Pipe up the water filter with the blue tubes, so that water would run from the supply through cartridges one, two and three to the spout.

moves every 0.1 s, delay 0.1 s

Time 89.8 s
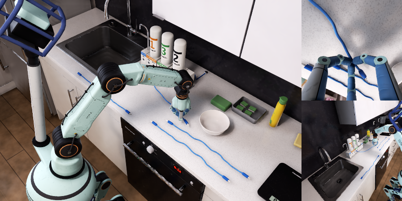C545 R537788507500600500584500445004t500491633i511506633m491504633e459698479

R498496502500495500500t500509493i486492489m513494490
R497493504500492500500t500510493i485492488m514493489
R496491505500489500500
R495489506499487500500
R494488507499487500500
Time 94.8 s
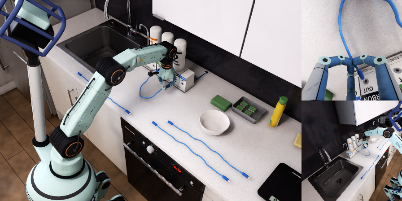C545 R521780555500600500526500596002t500492632i509506633m492502632e456705499

hold
hold
Rt500509493
hold
hold
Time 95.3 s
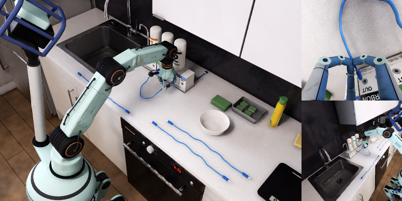C545 R521781555500600500525500597001t500492632i509506633m493501631e456705499

hold
R499500501
R499499503
R498499504
R498499503
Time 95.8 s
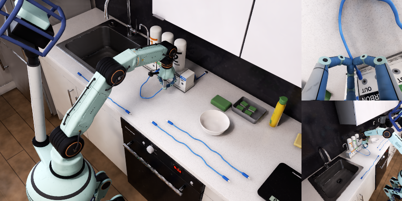C545 R521780556501600500525500597001t500492632i509506633m493501631e456705499

R498499503
R498499503
R498500502
R499500501
hold
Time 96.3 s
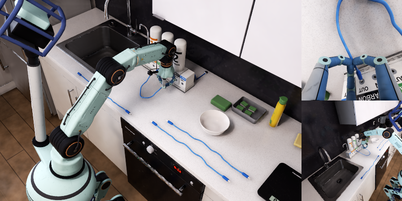C545 R520780558500600500525500597001t500492632i509506633m493501631e456706500

hold
hold
hold
hold
hold
